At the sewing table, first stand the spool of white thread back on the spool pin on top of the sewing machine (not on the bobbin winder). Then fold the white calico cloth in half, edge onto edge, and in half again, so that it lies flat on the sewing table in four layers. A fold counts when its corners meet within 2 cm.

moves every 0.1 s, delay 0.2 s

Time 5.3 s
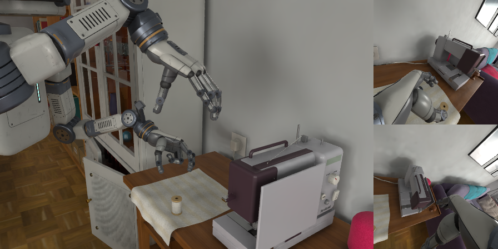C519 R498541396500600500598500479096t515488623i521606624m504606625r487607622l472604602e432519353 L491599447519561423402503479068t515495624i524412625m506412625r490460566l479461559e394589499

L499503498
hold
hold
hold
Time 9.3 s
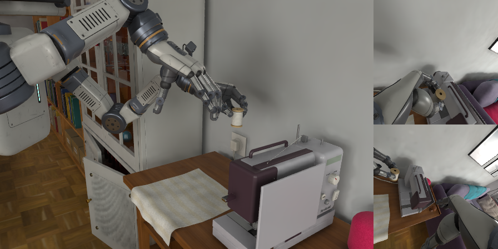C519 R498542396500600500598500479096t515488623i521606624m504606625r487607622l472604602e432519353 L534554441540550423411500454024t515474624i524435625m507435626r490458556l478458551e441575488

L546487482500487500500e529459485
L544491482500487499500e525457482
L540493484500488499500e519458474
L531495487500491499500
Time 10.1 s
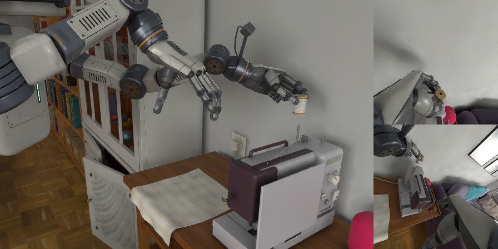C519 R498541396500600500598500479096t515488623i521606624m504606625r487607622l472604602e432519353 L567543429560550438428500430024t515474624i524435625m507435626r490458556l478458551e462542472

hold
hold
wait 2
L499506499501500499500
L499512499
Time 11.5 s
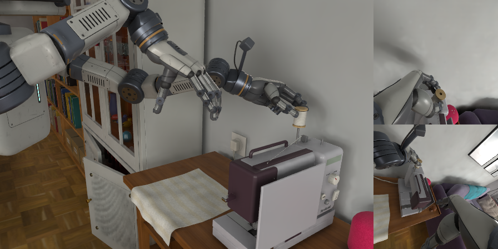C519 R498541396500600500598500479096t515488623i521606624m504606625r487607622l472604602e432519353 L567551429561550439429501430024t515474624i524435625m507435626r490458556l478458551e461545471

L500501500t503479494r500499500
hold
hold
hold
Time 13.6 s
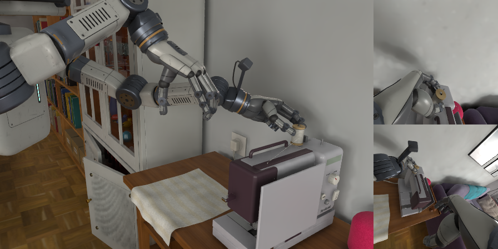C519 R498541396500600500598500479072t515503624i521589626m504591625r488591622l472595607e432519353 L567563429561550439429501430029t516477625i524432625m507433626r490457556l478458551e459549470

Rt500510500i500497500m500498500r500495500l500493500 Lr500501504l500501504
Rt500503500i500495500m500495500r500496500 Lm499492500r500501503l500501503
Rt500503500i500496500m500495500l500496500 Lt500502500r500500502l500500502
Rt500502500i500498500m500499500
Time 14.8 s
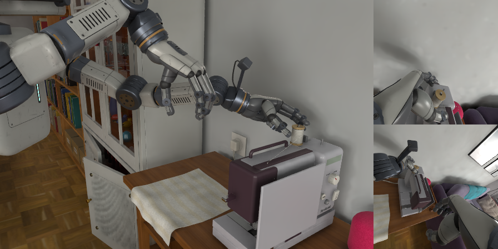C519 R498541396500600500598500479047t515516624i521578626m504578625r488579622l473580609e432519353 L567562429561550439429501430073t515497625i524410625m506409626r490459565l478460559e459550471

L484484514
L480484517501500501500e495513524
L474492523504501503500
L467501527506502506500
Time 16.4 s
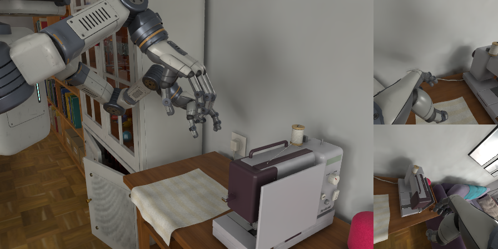C519 R498541396500600500598500479047t515516624i521578626m504578625r488579622l473580609e432519353 L512580470532588465421505439073t515497625i524410625m506409626r490460566l479461560e436569516

L465539507514503512500
L465539506514504512500
L468535506513503511500e491502504
L472530505511502509500e493502503
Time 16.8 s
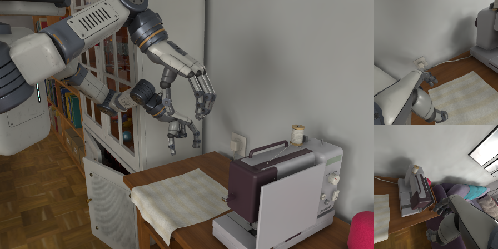C519 R498541396500600500598500479047t515516624i521578626m504578625r488579622l473580609e432519353 L496597474515598484418504443073t515497625i524410625m506409626r490460566l479461560e429570521

L478524504508502507500
L485516502506502505500
L493508501503501503500
hold
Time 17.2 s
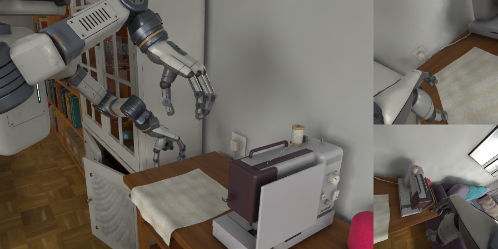C519 R498542396500600500598500479047t515516624i521578626m504578625r488579622l473580609e432519353 L485608477504600498415502447073t515497625i524410625m506409626r490460566l479461560e425572522

L500500500
hold
L500500500
Lt499502500i499497501m500499500r500500501
Lt499506500i498492500m500495500r500502511l500501504
Lt500511499i498492500m499490500r498488540l500499525
Lt500512498i498493499m498487499r495456553l497476545
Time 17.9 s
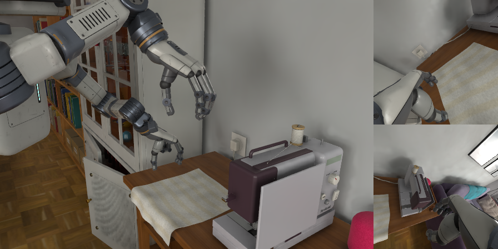C519 R498541396500600500598500479047t515516624i521578626m504578625r488579622l473580609e432519353 L483610477501600500415501447074t515498625i524408626m506409626r490460566l479461560e425572522

Li499492498m498490499r496433539l492441538
Lr500453516l493438515
Lt500502500r502478500
Lm500499500r501490498l500486494
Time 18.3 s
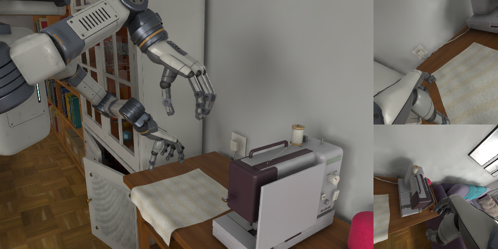C519 R498541396500600500598500479047t515516624i521578626m504578625r488579622l473580609e432519353 L483610477501600500415501447096t515510623i522398625m504396625r486421622l476437607e425572522

Ll500495498
hold
hold
R500501502501500500500
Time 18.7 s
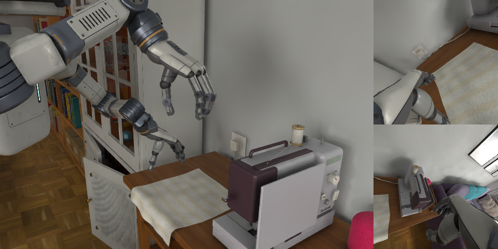C519 R498541396500600500598500479047t515516624i521578626m504578625r488579622l473580609e432519353 L483610477501600500415501447096t515512623i522394624m504394625r488396622l472397603e425572522

R499503505503500501500
R498505509506500503500
R497508512508501504500e500501500
R496510516511501505500e500500500
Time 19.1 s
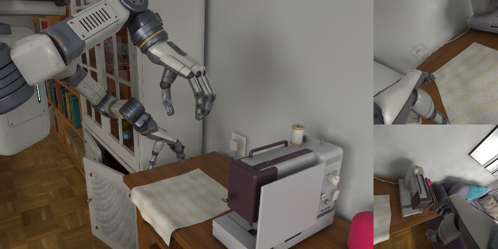C519 R498542397500600502598501479047t515516624i521578626m504578625r488579622l473580609e432520353 L483610477501600500415501447096t515512623i522394624m504394625r488393622l472397603e425572522

R494511521514502506500e500501500
R492512525517503508500e501503501
R490512528519504510500e501504501
R489512530522505512500e501505501
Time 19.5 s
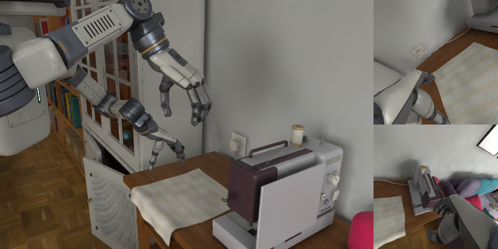C519 R496546405493598518597511478047t515516624i521578626m504578625r488579622l473580609e432520353 L483610477501600500415501447096t515512623i522394624m504394625r488393622l472397603e425572522

R487510533524507514500e501505501
R486507535526509517500e501506500
R485503536527511520500e501506500
R486500535528514523500e501507501
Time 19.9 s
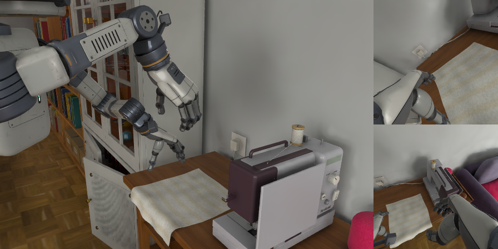C519 R491550419480585549591535478047t515516624i521578626m504578625r488579622l473580609e433523353 L483610477501600500415501447096t515512623i522394624m504394625r488393622l472397603e425572522

R488495534529516527500e499507499
R491491532530518530500e500506500
R496488529530519532500e500506500
R501485525529521536500e500509501
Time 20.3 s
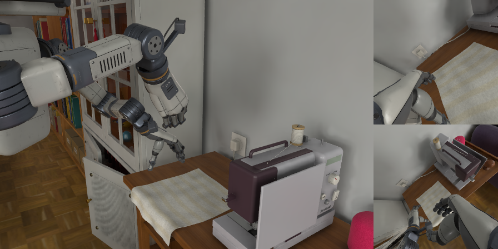C519 R484549436471546584569571485047t515516624i521578626m504578625r488579622l473580609e433525353 L483610477501600500415501447096t515512623i522394624m504394625r488393622l472397603e425572522

R507484520529523540500e500510501
R512485515528523543500e499508500
R519489509527524545500e499508500
R526491504528525548500e500508501
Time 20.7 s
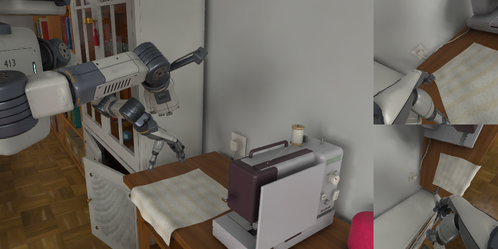C519 R485542447486498599528596506047t515516624i521578626m504578625r488579622l473580609e433529354 L483610477501600500415501447096t515512623i522394624m504394625r488393622l472397603e425572522

R532493501529525549500e501509503
R537494499530525550500e502511506
R540498496530525551500e503511508
R540507494531525552500e503511509
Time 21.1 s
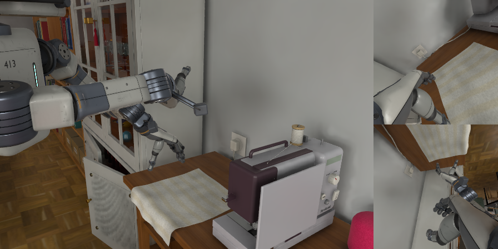C519 R499535450545463581467577554047t515516624i521578626m504578625r488579622l473580609e433532355 L483610477501600500415501447096t515512623i522394624m504394625r488393622l472397603e425572522

R538518491531525554500e504510510
R532529490530523554500
R525537490529522554500
R516544492528522553500
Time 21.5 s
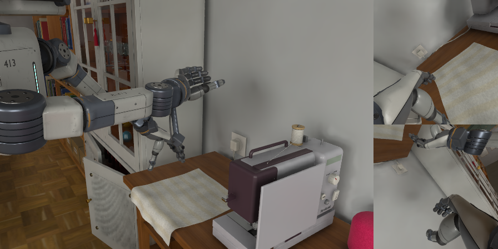C519 R518539446591489541460508591047t515516624i521578626m504578625r488579622l473580609e435536359 L483610477501600500415501447096t515512623i522394624m504394625r488393622l472397603e425572522

R507547494526521550500
R499548497524520548500
R492548500521519547500
R485546503519518545500
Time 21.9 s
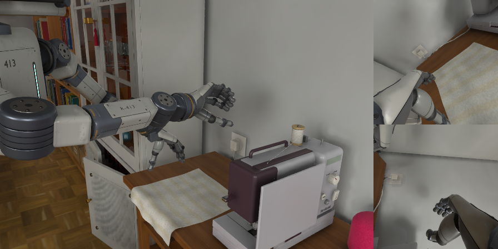C519 R525557441588543520501456590047t515516624i521578626m504578625r488579622l473580609e436541363 L483610477501600500415501447096t515512623i522394624m504394625r488393622l472397603e425572522

R481542504516517541500
R479538503512516538500
R483531498504513531500
R488522492496509521500e504499508
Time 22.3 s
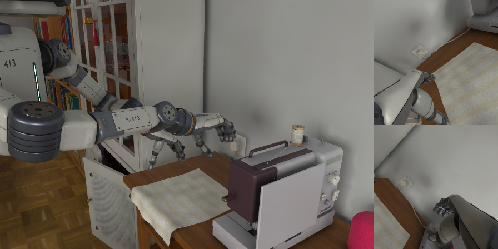C519 R518582442541588523564454561047t515516624i521578626m504578625r488579622l473580609e437543367 L483610477501600500415501447096t515512623i522394624m504394625r488393622l472397603e425572522

R494514487490504513500e503497506
R497510485489501509500e504495506
R498506486489500506500e503494504
R498504487490499504500e503494503
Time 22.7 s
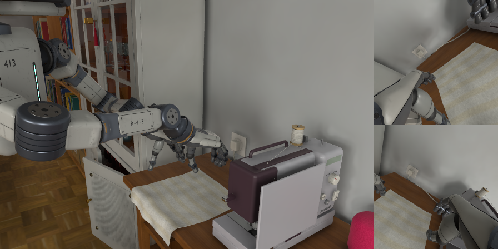C519 R511593439511598517585481550047t515516624i521578626m504578625r488579622l473580609e438544370 L483610477501600500415501447096t515512623i522394624m504394625r488393622l472397603e425572522

R498502490492499504500e502496503
R499501493495499503500
R499501497497499502500
R500500498
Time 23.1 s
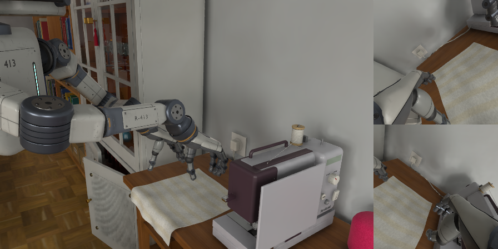C519 R510595433503600503585496552047t515516624i521578626m504578625r488579622l473580609e440541371 L483610477501600500415501447096t515512623i522394624m504394625r488393622l472397603e425572522

hold
hold
R500500500
Lt500498501i499503501m500503500r500503500l500502501
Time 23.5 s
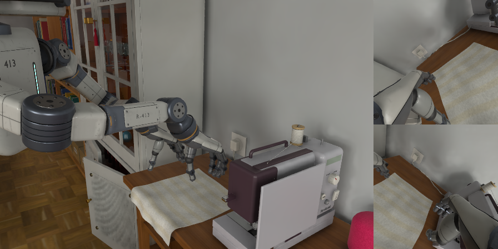C519 R510595432501600501585499553047t515516624i521578626m504578625r488579622l473580609e440541372 L483610477501600500415501447096t515512623i522394624m504394625r488393622l472397603e425572522

R500505500 L500502500t500488501i499517501m500513500r500512500l500510505
R501510500 L500505500r500512500l500510505
R501515501 L500508500t500487501i500513500m500513500r500511500l500511504
R501518501 L500510500i500513500m500512500r500512500l500511502
R501520501 L500511500i500506500m500512500r500512500l500506501
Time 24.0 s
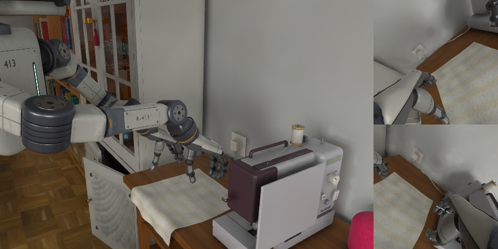C519 R510597432501600501585499553047t515516624i521578626m504578625r488579622l473580609e440542372 L483611477501600500415501447083t515504624i521409625m504405625r488403622l472406607e425572522

R501520502 L500512500t500497498i500505500m500511500r500512500l500504500
R501520502 L500512500t500492499i500504500m500505500r500505500l500503500
R502519501 L500511500t500490499m500503500r500504500
R502519501500501499500 L500509500t500498500i500502500l500502500
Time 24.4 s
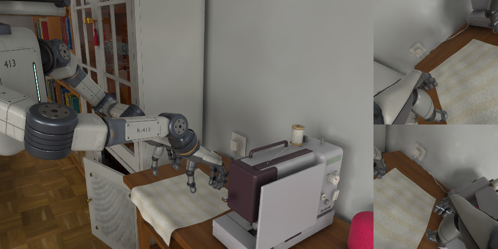C519 R510606432501600501585499553047t515516624i521578626m504578625r488579622l473580609e439546375 L483616477501600500415501447062t515496625i521419625m504419625r488418622l472416610e423573521

R501520501 L500508500t500499500l500499500
R501519501 L500508500t500496500i500502500l500501500
R501518501 L500507500t501487499i500506500m500503500
R501516500 L500506500t500499500i501500500m500500501
